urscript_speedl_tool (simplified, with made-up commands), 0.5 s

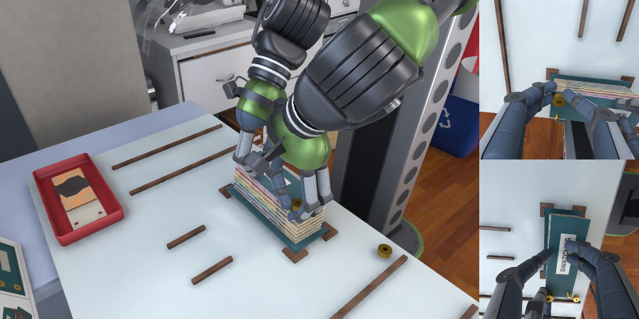R 26 347 449, 0 100 0, 69 0 72, 20, tips 0 -19 146, 12 18 147, -12 18 146. L 67 348 350, 1 100 -2, -60 2 80, 10, tips 0 14 146, 12 -12 147, -12 -15 147. Base. Camera 446, -2 60 80, 100 3 0

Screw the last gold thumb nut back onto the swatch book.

right: speedl(in_tool([0.001, 0.001, 0.000, 0.00, 0.00, 0.00]), a=5)
right: rq_move(215)
right: set_thumb([0.000, 0.000, 0.000])
right: set_index([0.000, 0.000, 0.000])
right: set_middle([0.000, 0.000, 0.000])
left: speedl(in_tool([0.001, -0.001, -0.002, 0.00, 0.00, 0.03]), a=5)
left: rq_move(212)
left: set_thumb([0.000, 0.015, 0.000])
left: set_index([0.000, -0.013, 0.000])
left: set_middle([0.000, -0.015, 0.003])
set_base([0.000, 0.000, 0.000])
